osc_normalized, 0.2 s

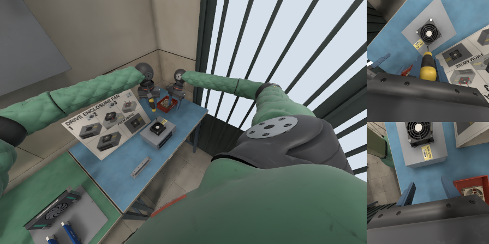R 680 -401 164, -11 41 -91, 96 28 1, 66. L 672 -249 262, 0 -1 -100, 56 83 0, 29. Base. Head -38 50. Camera 126 -55 768, 50 -39 -77, -62 -79 0

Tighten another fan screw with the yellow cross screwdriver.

[-0.002, 0.001, 0.001, 0.000, 0.000, 0.000, -0.20, 0.004, -0.001, 0.003, -0.009, 0.009, 0.377, 1.00, 0.000, 0.000, 0.000, 0.000, 0.000]
